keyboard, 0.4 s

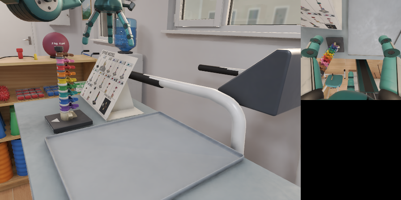R -142 32 747, -1 100 -1, 13 -1 -99, 148, tips 0 -84 153, 74 42 153, -73 42 153. Base. Camera 1231, 1 31 95, 100 -4 0

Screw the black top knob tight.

> d18 f5 w36 e5 x1
